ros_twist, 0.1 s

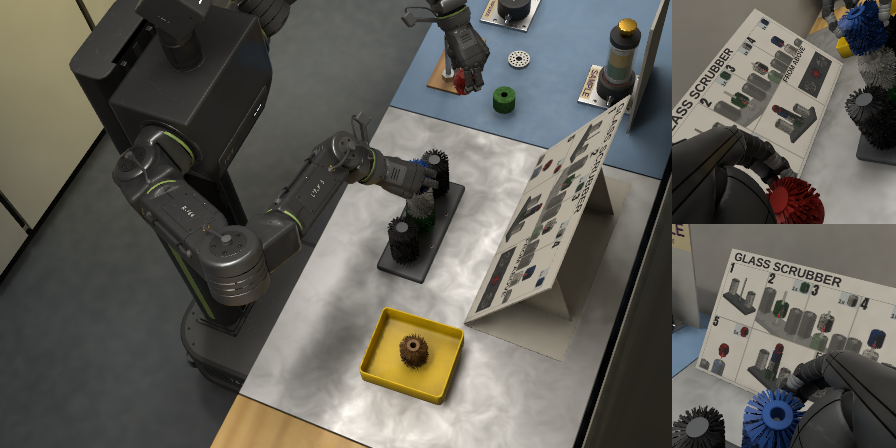R 464 39 198, 0 50 -87, 100 1 0, 43, tips 13 10 105, 21 65 105, 5 66 105, -9 36 47, -18 35 42. L 469 277 202, 0 0 -100, -80 60 0, 34, tips 12 -14 104, 20 -61 105, 5 -61 105, -9 -36 47, -18 -35 42. Base. Camera 889 -799 1555, -32 43 -84, 90 42 -13

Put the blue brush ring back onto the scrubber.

right_twist: {linear: {x: -0.001, y: 0.000, z: -0.022}, angular: {x: 0.00, y: 0.00, z: 0.00}}
right_gripper: {position: 0.028}
right_thumb: {thumb_x: 0.000, thumb_y: 0.000, thumb_z: 0.000}
right_index: {index_x: 0.000, index_y: 0.000, index_z: 0.000}
right_middle: {middle_x: 0.000, middle_y: 0.000, middle_z: 0.000}
right_ring: {ring_x: 0.000, ring_y: 0.000, ring_z: 0.000}
right_little: {little_x: 0.000, little_y: 0.000, little_z: 0.000}
left_twist: {linear: {x: 0.000, y: 0.000, z: 0.000}, angular: {x: 0.00, y: 0.00, z: 0.00}}
left_gripper: {position: 0.019}
left_thumb: {thumb_x: 0.000, thumb_y: 0.000, thumb_z: 0.000}
left_index: {index_x: 0.000, index_y: 0.000, index_z: 0.000}
left_middle: {middle_x: 0.000, middle_y: 0.000, middle_z: 0.000}
left_ring: {ring_x: 0.000, ring_y: 0.000, ring_z: 0.000}
left_little: {little_x: 0.000, little_y: 0.000, little_z: 0.000}
cmd_vel: {linear: {x: 0.000, y: 0.000}, angular: {z: 0.00}}
